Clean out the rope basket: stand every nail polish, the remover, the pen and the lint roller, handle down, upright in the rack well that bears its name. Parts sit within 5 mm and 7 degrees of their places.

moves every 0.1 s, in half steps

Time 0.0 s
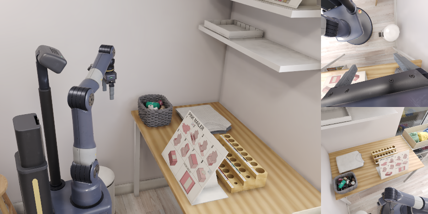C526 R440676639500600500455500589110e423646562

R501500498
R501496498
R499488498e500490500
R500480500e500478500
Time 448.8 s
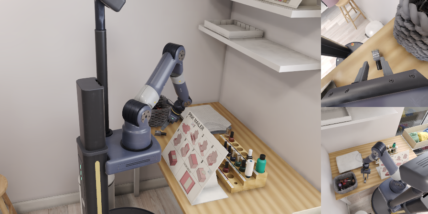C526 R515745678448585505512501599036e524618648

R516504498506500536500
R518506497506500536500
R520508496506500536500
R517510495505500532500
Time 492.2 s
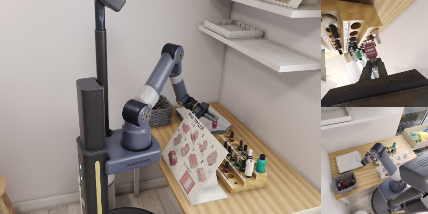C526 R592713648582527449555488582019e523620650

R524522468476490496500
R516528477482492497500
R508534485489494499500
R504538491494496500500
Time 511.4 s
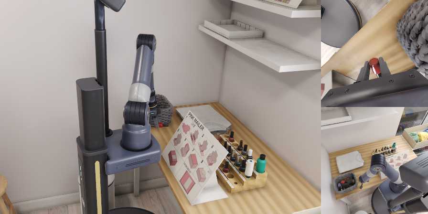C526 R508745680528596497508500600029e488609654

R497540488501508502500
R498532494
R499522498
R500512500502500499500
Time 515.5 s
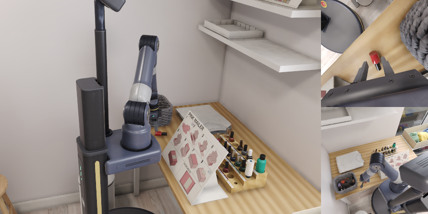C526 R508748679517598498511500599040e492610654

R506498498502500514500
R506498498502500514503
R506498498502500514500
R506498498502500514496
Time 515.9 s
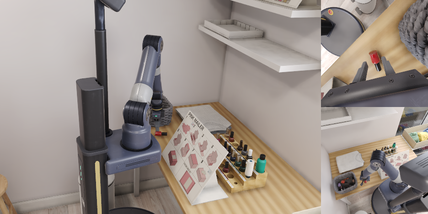C526 R509747679507600499511500599043e497609652

R506498498502500514500
R508498498502500514497
R507498496502500516500
R505496496503500518500
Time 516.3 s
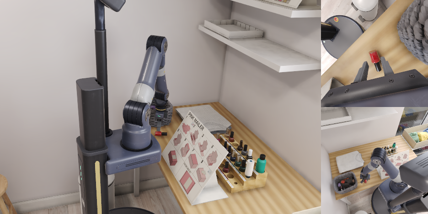C526 R510747679495600501511500599038e502609651

R507496496501500518500
R509498493500500521500
R510502491498502523503
R512502490498502528500
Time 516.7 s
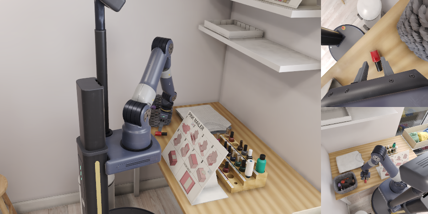C526 R512747678479598500512503599041e509611650

R510502493498500530500
R511500495502500530495
R510500497505500532500
R511500501505500534500
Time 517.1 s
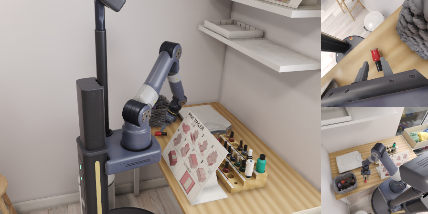C526 R515747677456590502511504599036e520616649

R513498502507502533500
R515498502510502535500
R516498499510500535500
R516500498508500535500
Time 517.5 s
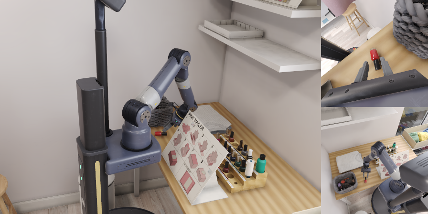C526 R518747678434575507511500599036e531625649

R515502496506500536500
R513502496504500534500
R512500497504500528500
R510500497502500522500
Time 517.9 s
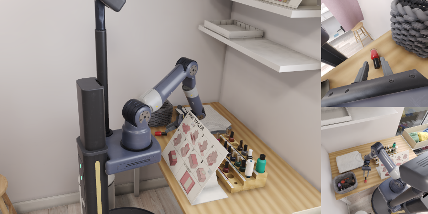C526 R521748678419557509511500599036e542636648

R505502496502500514500
R501502498502500508500
hold
R499498498
hold
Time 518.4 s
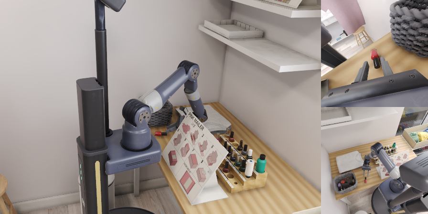C526 R522748677416553510511499599036e544640648

hold
R498500499
R496504499
R496506499499500498503
R496508499499498498500
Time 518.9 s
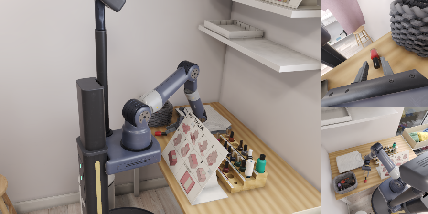C526 R521749678416553509511500599039e544641649

R494508500500498500496
R494510500500498500500
R496508499
R496508499
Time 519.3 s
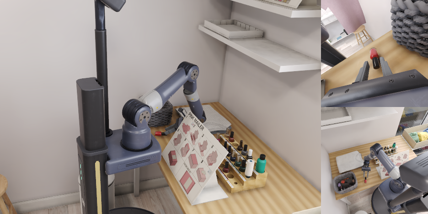C526 R520751678416553508510500600034e544642650

R494508500499498498500
R493508498
R493508498500498500503
R493508498
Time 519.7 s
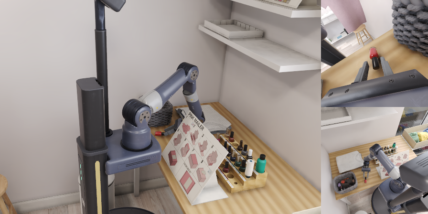C526 R519754678416554507508500600037e544644651

R492508500500500500495
R492508500
R491508498
R491508498
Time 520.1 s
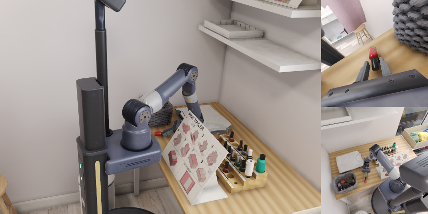C526 R517756678416554507508500600032e543645652

R493506498
R495504497
R496502499
R498500499
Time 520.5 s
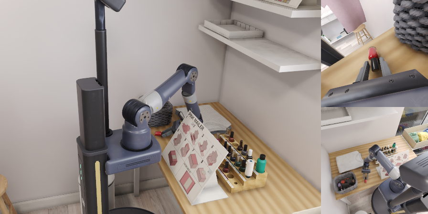C526 R516757678416554507508500600032e543646653

hold
hold
R499498498501498498495
hold
R499500498500500500500
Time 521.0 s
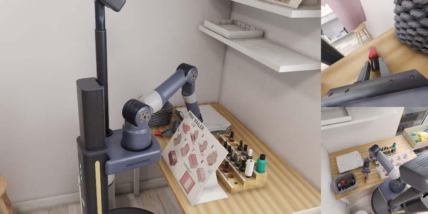C526 R516757678416555506508500600027e543646653

R499500498500502500495
R499498498500500500500
R499498498500500500495
hold
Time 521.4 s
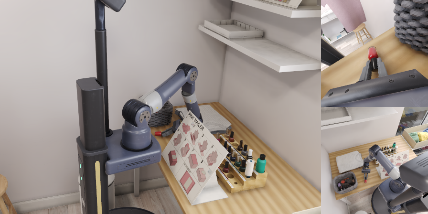C526 R516756678416554507508500600019e543646653

R499500498500500500495
hold
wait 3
R499498498
R499494498500500500504
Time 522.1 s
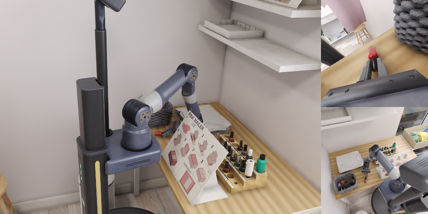C526 R516756678416554507508500600019e543646653

R499486498
R498476499
R498458499
R501442498
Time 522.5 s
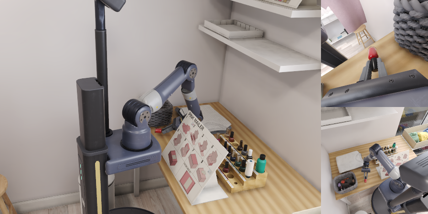C526 R516750678416554507508500600019e542641652

R515432496497502497500
R531430491490504493500
R552432485482506487500
R569436480478510481500
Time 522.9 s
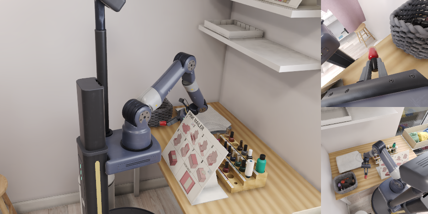C526 R525735676421561504512509599019e538629645

R578438474476512480500
R579440469476514480500
R574438467475516478500
R567440466475516478500
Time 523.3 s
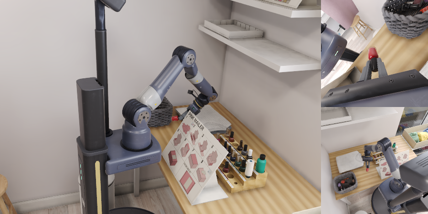C526 R542722670432574500527524593019e536618636

R562442464476516480500
R559446465477518479500
R554450462479520479500
R553456458480520481500
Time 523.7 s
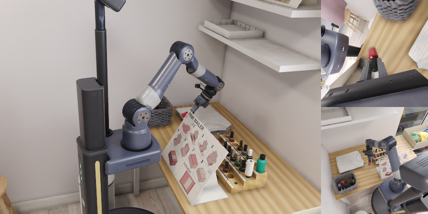C526 R555710662444583496544534583019e532610628

R548462457478520481500
R546466456476522482500
R543472454478524481500
R541478453478524481500
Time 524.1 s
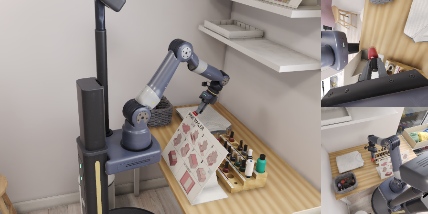C526 R565704652455589490563539567019e530606623

R540484449478524481500
R537488448478524481500
R535494446479524483500
R535498446479524483500
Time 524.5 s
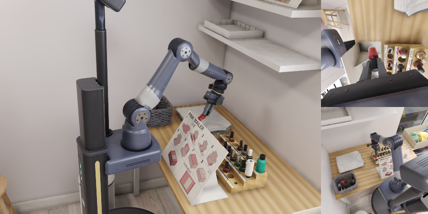C526 R574702641465592483579539548019e530604619

R535504446479526483500
R532510445479526483500
R528518444479524483500
R525522443479524483500
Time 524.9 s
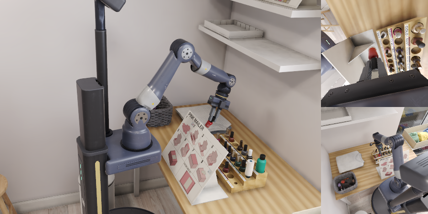C526 R580704631471592475589535528019e532605616

R523526442479524483500
R524532439479524483500
R524534437479522483500
R523534435479524483500
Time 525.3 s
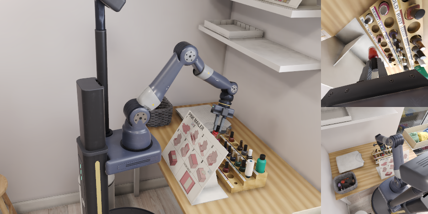C526 R586712616478590463597525502019e536607614

R521532434480524481500
R519532434480522481500
R517534435480520481500
R518534439482520480500
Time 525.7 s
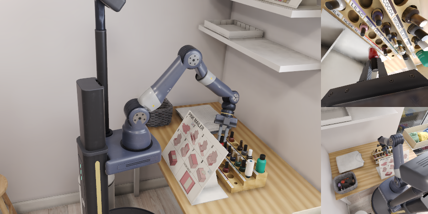C526 R591720602483587453598510483019e541611612

R513536451487516483500
R509538464490510488500
R504540478494506493500
R502540487496504495500
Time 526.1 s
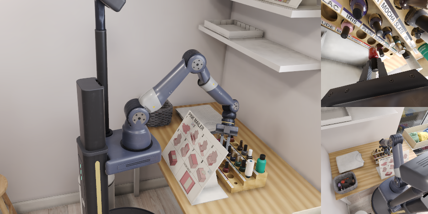C526 R593729595486585449597501475019e546615611

R500536494
R499532498
R498522501
R498512499
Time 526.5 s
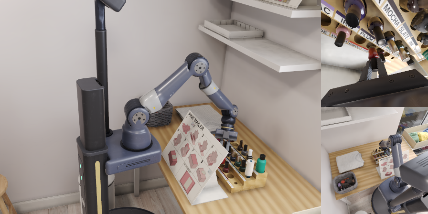C526 R593735594487585449597500475019e549619611

R498504499
hold
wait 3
R498500501
hold
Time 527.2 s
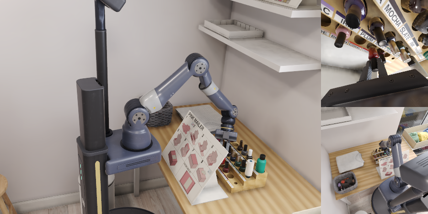C526 R593736594487585449597500475019e550620611

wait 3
R498500499
R500504500
R500508500
R500508500
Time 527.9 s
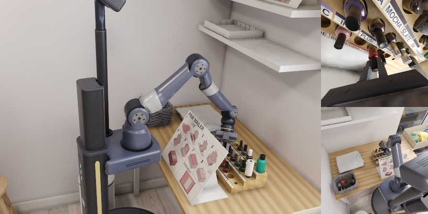C526 R593737595487585449597500475019e550620612

R498510499
R498510499
R498510499
R499508498
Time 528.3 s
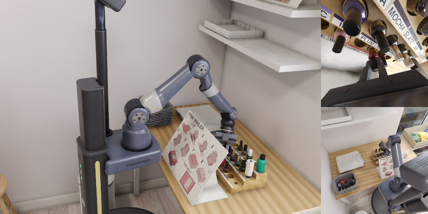C526 R593739595487585449597500475019e551622612

R499508498
R499510498
R500510500
R498510501
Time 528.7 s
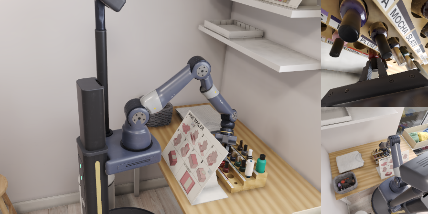C526 R593741594487585449597500475019e552624612

R498508501
R498508499
R499508498
R499508498
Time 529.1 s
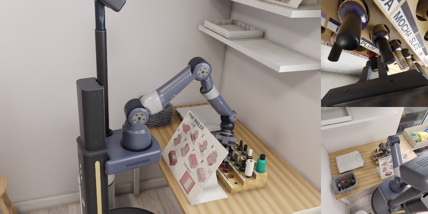C526 R593744595487585449597500475019e553625612

R498498499
hold
hold
hold
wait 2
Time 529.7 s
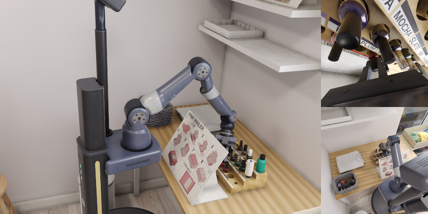C526 R593743594487585449597500475019e553624612

R500500500500500500514
R500500500500500500505
hold
hold
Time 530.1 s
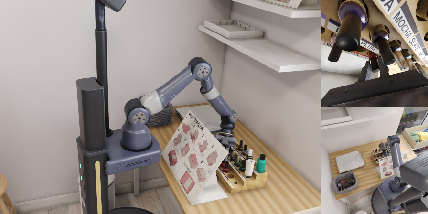C526 R593744595487585449597500475024e553625612

R498496499
R500492500
R501486502
R501478504
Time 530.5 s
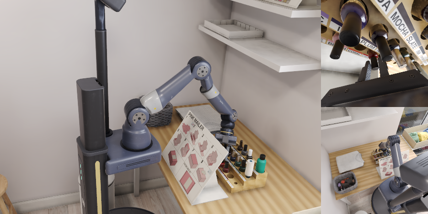C526 R593741595487585449597500475024e553624612

R500468506
R500458506
R500450506
R500448508
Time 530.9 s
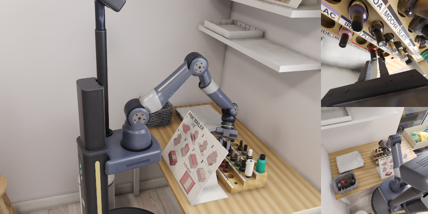C526 R593732597487585449597500475024e549619612

R500452508
R499464504
R500480500
hold
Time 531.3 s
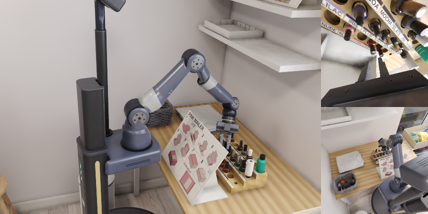C526 R594726598487585449597500475024e545615612

R498498499
hold
hold
R500498506501496502500
R502498516503492503504
